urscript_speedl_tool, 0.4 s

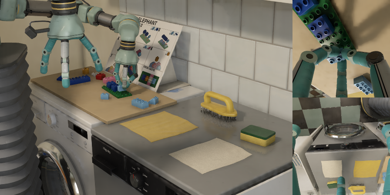R -203 346 1178, 0 100 0, -4 0 100, 142, tips 0 -82 147, 71 41 147, -71 41 147. L -106 607 1859, -12 99 -4, 87 13 48, 8, tips 0 9 144, 11 -5 145, -14 -6 145. Base. Camera 664, -1 34 94, 100 3 0

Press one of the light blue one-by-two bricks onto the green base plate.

speedl(in_tool([0.000, 0.000, 0.000, 0.00, 0.00, 0.00]), a=5) # right
rq_move(0) # right
set_thumb([0.000, 0.000, 0.000]) # right
set_index([0.000, 0.000, 0.000]) # right
set_middle([0.000, 0.000, 0.000]) # right
speedl(in_tool([0.000, 0.003, 0.018, -0.02, 0.00, 0.00]), a=5) # left
rq_move(237) # left
set_thumb([0.000, 0.000, 0.000]) # left
set_index([0.000, 0.000, 0.000]) # left
set_middle([0.000, 0.000, 0.000]) # left
set_base([0.000, 0.000, 0.000])
